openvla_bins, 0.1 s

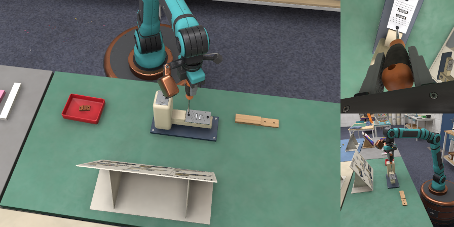R 69 -88 1308, 1 55 84, 39 77 -51, 33. Camera 1295, -2 -55 -83

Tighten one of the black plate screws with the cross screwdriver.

128 128 128 127 106 94 3
